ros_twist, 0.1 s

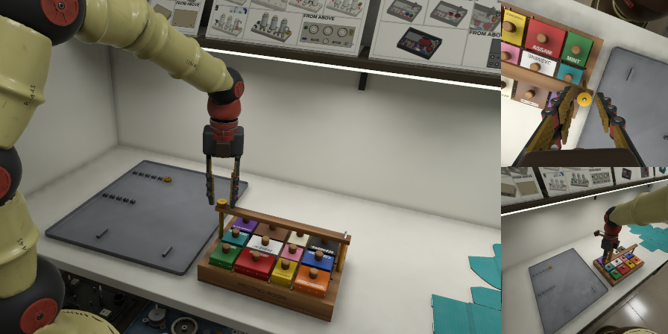R 511 74 1039, 1 0 -100, -73 68 -1, 38. Base. Camera -55 -549 1545, 65 61 -45, 71 -70 6

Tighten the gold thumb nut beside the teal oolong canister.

twist: {linear: {x: 0.000, y: 0.000, z: 0.000}, angular: {x: -0.01, y: 0.00, z: 1.16}}
gripper: {position: 0.038}
cmd_vel: {linear: {x: 0.000, y: 0.000}, angular: {z: 0.00}}
